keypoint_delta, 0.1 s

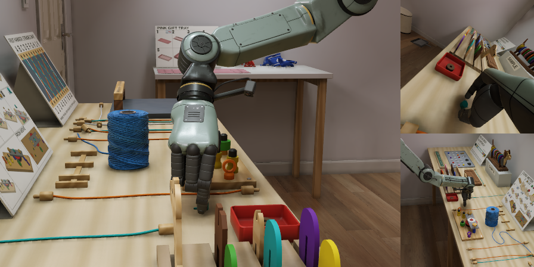R 7 297 859, 0 100 0, -8 0 -100, 18, tips 19 31 149, 20 82 150, 8 52 89, -13 49 79. Camera 318, 0 21 98, 100 -1 0

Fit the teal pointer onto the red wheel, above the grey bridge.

R501503500t500500500i500500500m500500500r500500500
